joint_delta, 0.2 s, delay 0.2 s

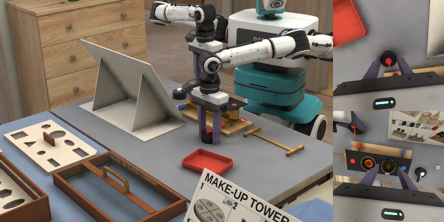R joints 113 22 -89 93 113 -99 86, 426 -64 121, -1 0 -100, -23 -97 0, 70. L joints 108 2 -119 46 123 -83 25, 595 62 15, 0 0 -100, -23 -97 0, 56. Torso joints 205. Base. Camera 1863 886 791, -72 -57 -41, -61 79 -3

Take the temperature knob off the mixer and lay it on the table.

R496503499504495506500500 L497500500500499502500494 B500500500
